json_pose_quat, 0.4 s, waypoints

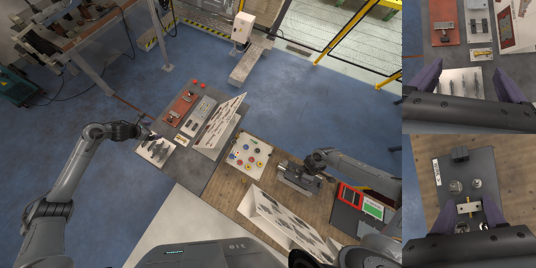R 219 -642 79, -26 -36 -89, -81 59 0, 49. L 524 229 249, 37 -41 -83, -77 -64 -3, 94. Camera 216 -4 931, 36 -3 -93, -8 -100 0
{"right": {"position": [0.219, -0.642, 0.079], "rotation": [0.205, 0.440, -0.868, 0.103], "gripper": 0.049}, "left": {"position": [0.524, 0.229, 0.249], "rotation": [0.109, 0.865, -0.412, 0.266], "gripper": 0.094}}

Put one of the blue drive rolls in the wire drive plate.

{"right": {"position": [0.219, -0.641, 0.089], "rotation": [0.206, 0.440, -0.868, 0.103]}}
